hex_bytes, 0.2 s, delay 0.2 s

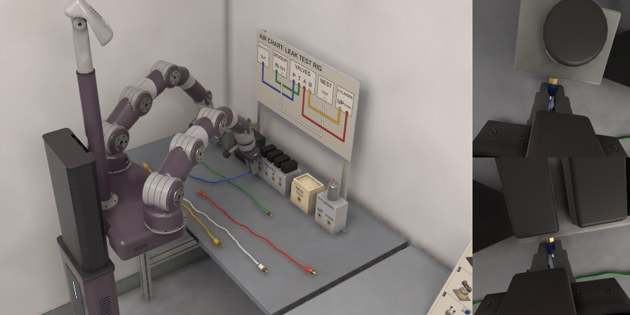R 73 1392 2029, 21 97 14, 56 0 -83, 13. L -86 1392 2251, 20 97 14, 57 0 -82, 13. Base. Camera 1438, 0 55 83, 100 0 0

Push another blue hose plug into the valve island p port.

83D7FC7FB800800800FFF838809808800800800FF57FC7FF802
